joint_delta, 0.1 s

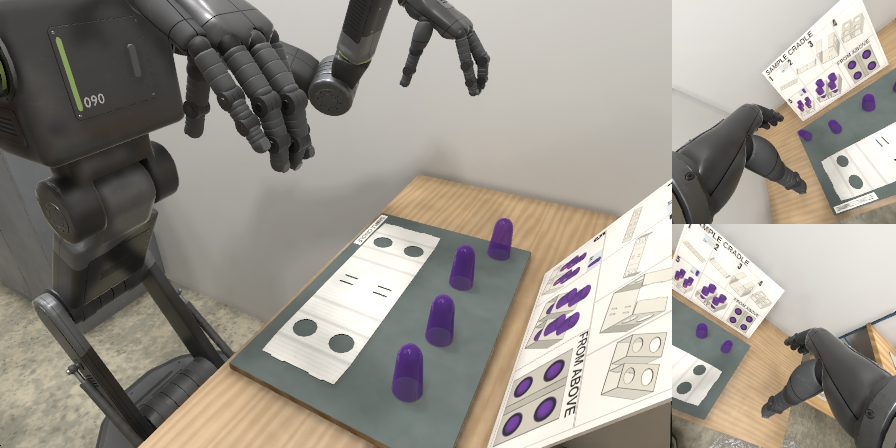R joints 97 40 -67 97 -112 95 -129, 533 -192 1232, 0 0 -100, 100 0 0, 96, tips 15 -12 123, 21 106 124, 4 106 125, -13 107 122, -28 104 102. L joints 62 25 -15 97 32 -113 19, 547 256 1178, 0 0 -100, -100 0 0, 96, tips 15 12 123, 21 -106 124, 4 -106 125, -13 -107 122, -28 -104 102. Torso joints 369. Base. Camera 790 -457 1359, -46 73 -52, 85 52 -3

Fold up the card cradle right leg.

R501497499501499502502500 L498502503501502500499500 B501497501
